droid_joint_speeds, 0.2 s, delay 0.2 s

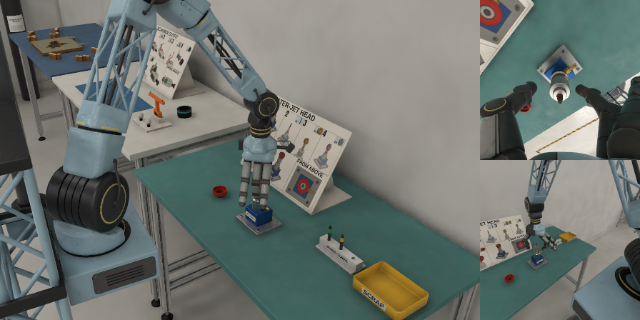R joints -40 28 -28 121 22 37 124, 583 153 943, 0 0 -100, -61 -79 1, 74, tips 0 -56 176, 30 124 157, 0 40 178, -30 125 157. Torso joints 506. Camera -50 -953 1734, 40 78 -48, 89 -46 0

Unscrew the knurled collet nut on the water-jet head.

[0.01, 0.02, 0.01, -0.01, 0.01, 0.00, -0.01, 0.66, 0.000, 0.036, 0.000, 0.000, 0.000, 0.000, 0.000, -0.012, 0.000, 0.000, 0.000, 0.000, 0.000]
